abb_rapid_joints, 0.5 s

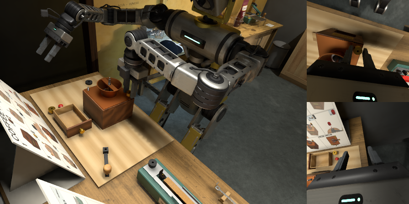R joints 36 69 -24 110 -122 71 29, 522 -382 167, 67 0 -74, 0 -100 0, 58. L joints 89 7 -85 98 -90 95 -90, 360 -50 131, 0 0 -100, 2 100 0, 30. Torso joints 381. Base. Camera 854 452 643, -63 -49 -61, -70 70 16
T_ROB_R: MoveAbsJ [35.9,69.1,-23.8,110.1,-121.6,70.7,28.6], vmax, fine, tool0;
T_ROB_R: g_MoveTo 58.2;
T_ROB_L: MoveAbsJ [89.3,6.7,-84.8,98.3,-90.0,95.2,-89.7], vmax, fine, tool0;
T_ROB_L: g_MoveTo 29.7;
Set_torso [381.5];
Set_base [0.0,0.0,0.0];

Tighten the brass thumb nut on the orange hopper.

T_ROB_L: MoveAbsJ [89.4,6.7,-84.9,98.1,-89.8,95.1,-27.1], vmax, fine, tool0;
Set_base [-0.1,0.0,0.0];
